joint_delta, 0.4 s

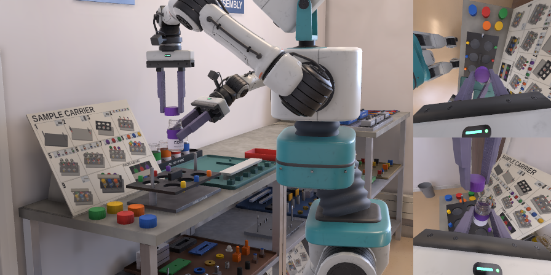R joints 94 69 -103 137 49 -29 42, 456 -86 180, 57 65 -50, 75 -66 0, 46. L joints 127 -3 -111 68 133 -87 154, 454 -47 261, -1 1 -100, 100 4 -1, 42. Torso joints 358. Base. Camera -61 1422 446, 27 -95 -17, -96 -27 -2

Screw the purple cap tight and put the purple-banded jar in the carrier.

R499500500500498502500490 L485433484430519509555490 B500500500
